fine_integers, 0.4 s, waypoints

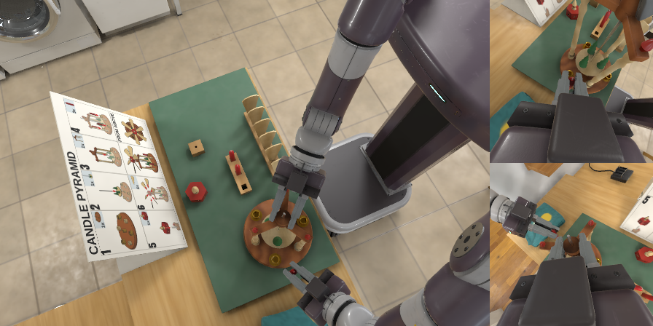R 508 155 230, 59 57 -57, 69 -72 0, 30. L 526 260 136, 31 -72 -63, -92 -39 0, 13. Camera 610 260 932, -10 -33 -94, -92 39 -4
50838,15510,22974,-23379,-9376,-12145,3050,52589,26040,13559,20593,-13649,9889,1273

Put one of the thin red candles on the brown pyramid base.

50891,15504,22569,-23370,-9377,-12143,31,52577,26050,13564,20589,-13647,9891,0
